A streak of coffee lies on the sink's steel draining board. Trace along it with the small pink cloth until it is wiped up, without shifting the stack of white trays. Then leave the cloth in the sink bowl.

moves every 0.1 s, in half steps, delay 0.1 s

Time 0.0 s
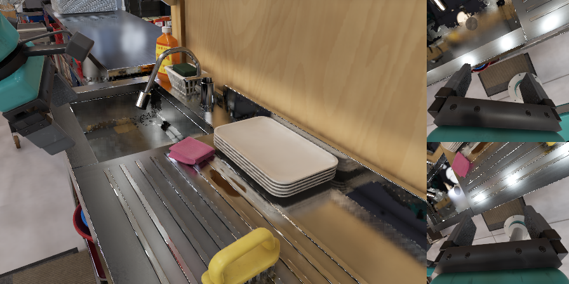C530 R448554361533587536525529408094 L379569451552584514496519402094

hold
R503504507498500500500
R509510518494498497496
R519520533489496492500
R527528549483496489496
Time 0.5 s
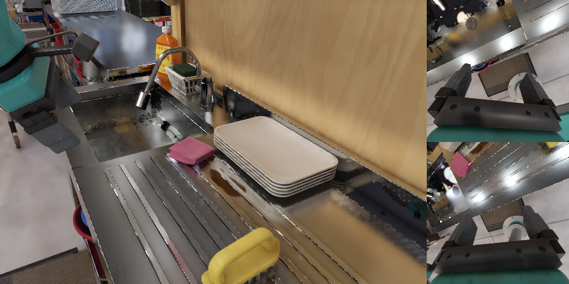C530 R450556365535588533527524407090 L379569451553584514496519402094

R535536564482496487500
R541542575482494483496
R544546582485494479500
R545546586487494478496
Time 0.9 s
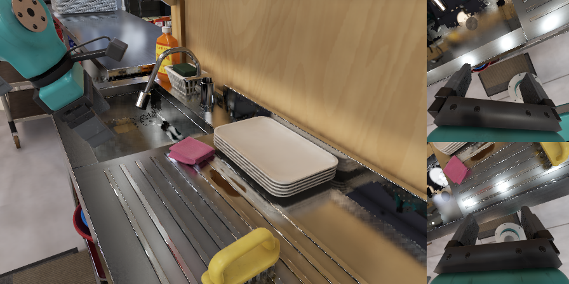C530 R459565381544587522532508406082 L379569451552584514496519402094

R543544586491492476500
R545544588495492477496
R545544586501492478500
R547544588506490477496
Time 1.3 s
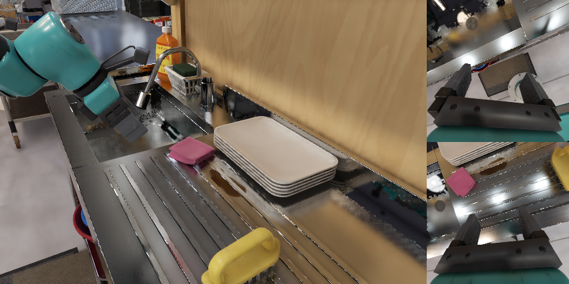C530 R468574400556580521538498407074 L379569451552584514496519402094

R545544588510490477500
R545544588511490479497
R545544588513488480500
R545544588515488480496
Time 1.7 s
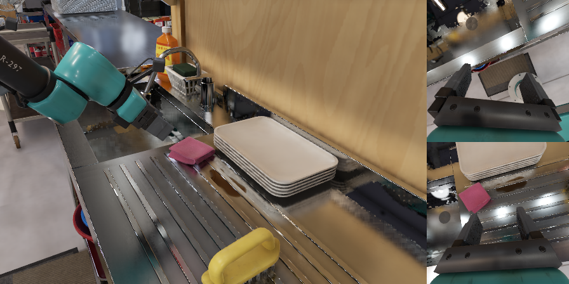C530 R478584419566568531545498411067 L379569451553584514496519402094

R542546583513490484500
R540548581507494491500
R539550577505498495500
R535552572505500497497
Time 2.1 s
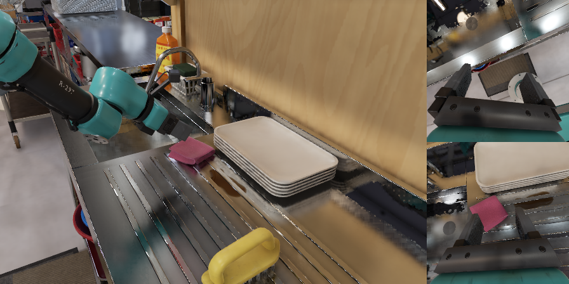C530 R486595436569561538549500413063 L379569451553584514496519402094

R532556566503500496500
R530556557503500496500
R524548542
R516534527
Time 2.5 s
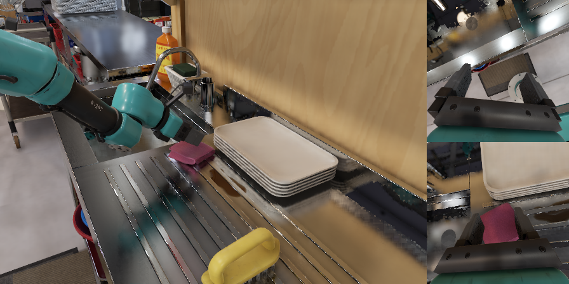C530 R492607449570559539549500413060 L379569451552584514496519402094

R508518513
hold
hold
hold
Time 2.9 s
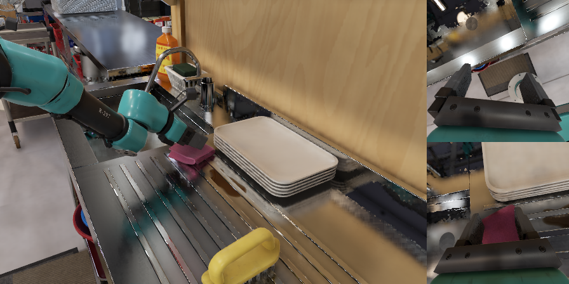C530 R493609450571559539548500413060 L379569451553584514496519402094

R500504500
R500508500
R500512500
R500512500
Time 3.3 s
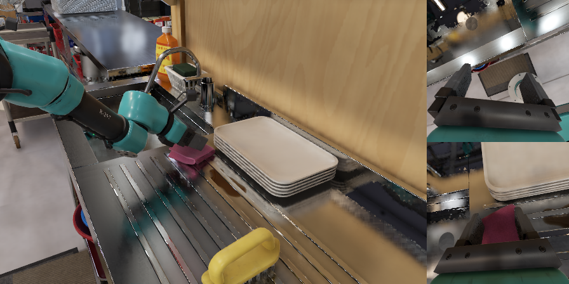C530 R493610450571559539548500413060 L379569451553584514496519402094

R500512500
R500510500
R500512500
R500512500
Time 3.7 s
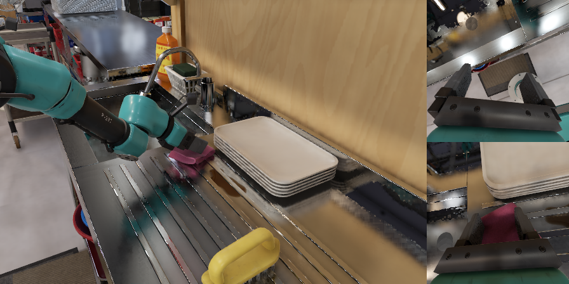C530 R493613450571559539548500413060 L379569451553584514496519402094

R502512500
R502512500
R500498500
hold
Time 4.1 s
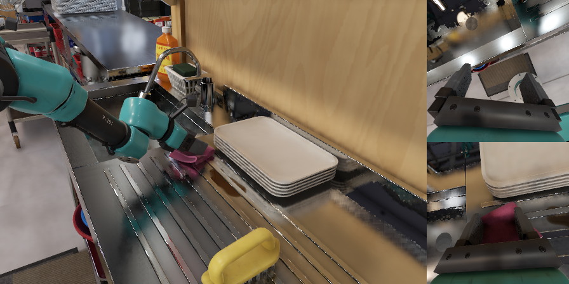C530 R493613450571559539548500413060 L379569451553584514496519402094

hold
hold
hold
R500502500
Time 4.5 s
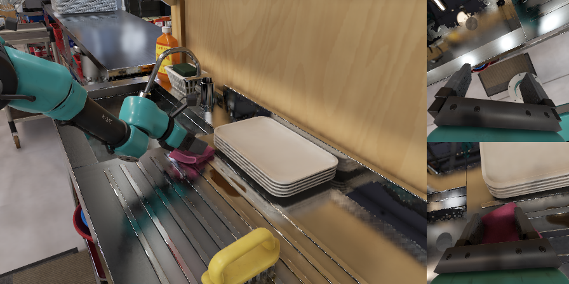C530 R493613450571559539548500413060 L379569451553584514496519402094

R500502500500500500490
R500504498
R500506498500502500490
R500504500500502500490
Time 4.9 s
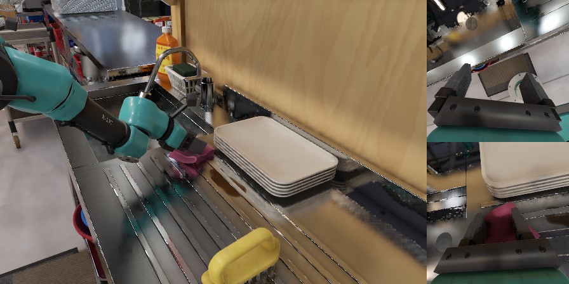C530 R494613450571559539548500412049 L379569451553584514496519402094

R500504502500502500490
R502504500500502500490
R500504500500502500490
R500504500500500500490
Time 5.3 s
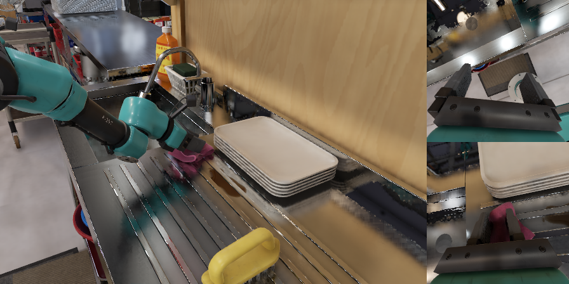C530 R494614450572558538547500412030 L379569451553584514496519402094

R500504500500500500490
R500504500500502502490
R500504500500502502490
R500504500500502500491
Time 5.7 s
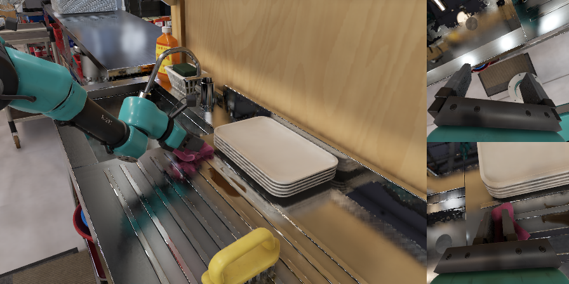C530 R494613450572559537546500411017 L379569451553584514496519402094

R500506500500502500491
R500506500500500500492
R500504500500500502492
R500504500500500502492
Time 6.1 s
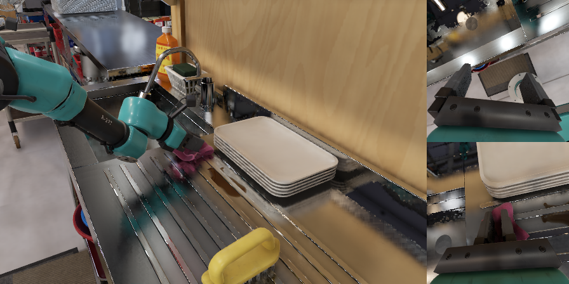C530 R494614450572558537546500411015 L379569451553584514496519402094

hold
hold
R503492496
R505476491
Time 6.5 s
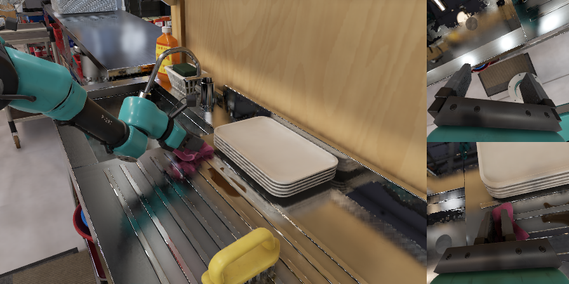C530 R494613450572559537546500411015 L379569451553584514496519402094

R516460474500504500500
R527450458500506500500
R541458433500508500500
R551472417500512500500
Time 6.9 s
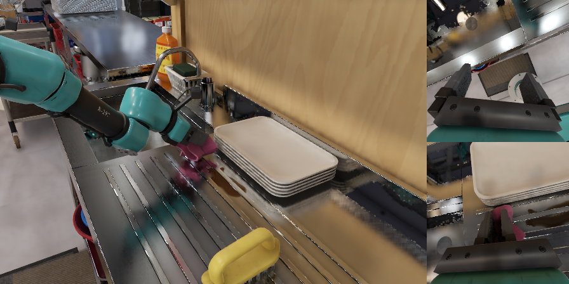C530 R499604441573559535543500410015 L379569451553584514496519402094

R559486408500514500500
R556494410500516500500
R559498406500516500500
R557498408500516500500
